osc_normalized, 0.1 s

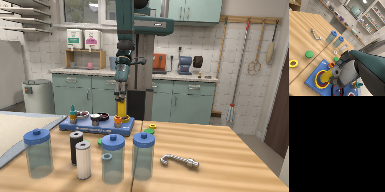R 449 -64 127, 0 0 -100, 98 -20 0, 27, tips 15 25 124, 22 67 125, 4 67 125. Base. Camera 1137 -35 325, -96 9 -26, 8 100 5

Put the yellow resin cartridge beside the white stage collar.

[0.015, 0.000, 0.078, 0.000, 0.000, 0.000, 0.73, 0.000, 0.000, 0.000, 0.000, 0.000, 0.000, 0.000, 0.000, 0.000, 0.000, 0.000, 0.000]
